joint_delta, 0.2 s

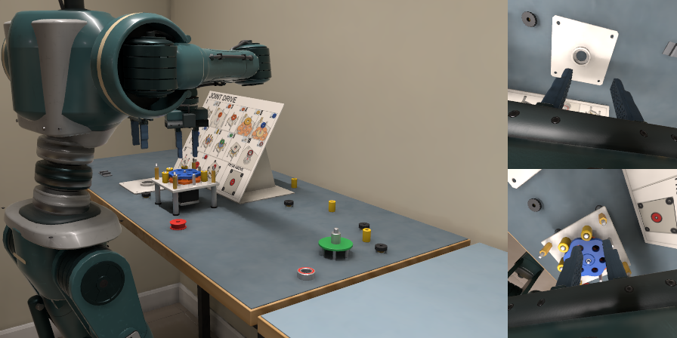R joints 88 -10 -98 77 -90 82 21, 391 139 137, 0 0 -100, 91 -42 0, 30. L joints 70 78 -78 113 83 -84 26, 386 370 132, 0 0 -100, 17 98 0, 56. Torso joints 483. Base. Camera -480 -1050 455, 67 71 -24, 73 -69 0

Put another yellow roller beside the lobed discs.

R513563505561508508493500 B500500500
